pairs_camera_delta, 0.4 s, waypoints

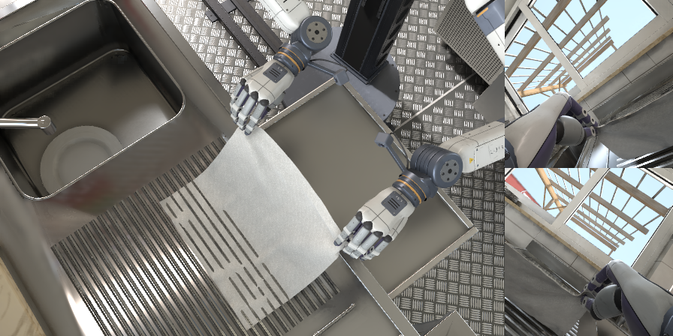R -9 -81 1100, -47 75 46, -43 26 -86, 0, tips 16 38 123, 20 49 125, 5 45 125, -13 47 122, -27 49 109. L 170 139 1025, -54 69 48, 50 -19 84, 0, tips 16 -39 126, 23 -50 125, 3 -46 125, -12 -47 122, -28 -49 109. Camera 2056, 2 -34 -94

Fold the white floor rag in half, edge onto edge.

R: position x=-14 y=-6 z=-51 rotation rx=+2.5 ry=+2.0 rz=-0.7 thumb thumb_x=+3 thumb_y=+21 thumb_z=-9 index index_x=-1 index_y=-15 index_z=-7 middle middle_x=+0 middle_y=-6 middle_z=-3 ring ring_x=+0 ring_y=+1 ring_z=+0 little little_x=+0 little_y=+0 little_z=+0 | L: position x=-12 y=-7 z=-52 rotation rx=+2.0 ry=+2.3 rz=-0.8 thumb thumb_x=+2 thumb_y=-31 thumb_z=-14 index index_x=-3 index_y=+15 index_z=-7 middle middle_x=+2 middle_y=+5 middle_z=-3 ring ring_x=+0 ring_y=+0 ring_z=+0 little little_x=+1 little_y=+0 little_z=+0
